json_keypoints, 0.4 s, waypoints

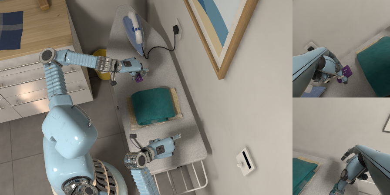R 480 -10 1031, 0 50 -87, 100 -1 0, 73, tips 17 23 126, 16 155 128, 7 69 82, -9 63 72, -21 60 63. L 447 366 1003, -1 0 -100, -99 -11 1, 9, tips 17 -65 127, 16 -112 127, 7 -68 78, -10 -64 57, -22 -63 51. Camera 289 -427 2337, 11 44 -89, 97 -26 -1
{"right": {"points": [479.8, -70.4, 1134.7, 433.7, -10.0, 1030.8, 526.5, -10.7, 1030.7], "thumb": [16.6, 22.6, 126.3], "index": [16.4, 155.0, 127.6], "middle": [7.1, 68.6, 81.9], "ring": [-9.5, 63.1, 71.6], "little": [-20.8, 60.2, 63.0]}, "left": {"points": [448.0, 365.8, 1122.9, 432.8, 364.4, 1003.0, 461.4, 367.6, 1002.8], "thumb": [17.3, -64.8, 126.9], "index": [16.2, -112.1, 127.2], "middle": [6.5, -67.9, 78.2], "ring": [-9.6, -64.4, 57.4], "little": [-21.9, -62.5, 51.1]}}

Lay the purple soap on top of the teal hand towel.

{"right": {"points": [480.6, -70.8, 1135.3, 434.0, -10.9, 1031.5, 526.6, -10.8, 1031.3], "thumb": [16.4, 23.3, 126.3], "middle": [7.5, 69.2, 81.8], "ring": [-9.5, 63.2, 71.3], "little": [-20.2, 60.0, 62.5]}, "left": {"points": [482.7, 254.7, 1120.0, 472.4, 254.3, 1000.0, 492.4, 254.6, 1000.0], "thumb": [16.3, -76.6, 125.0], "index": [18.4, -96.7, 124.2], "middle": [7.1, -68.2, 75.4], "ring": [-9.8, -64.8, 57.1], "little": [-21.2, -61.9, 51.4]}}
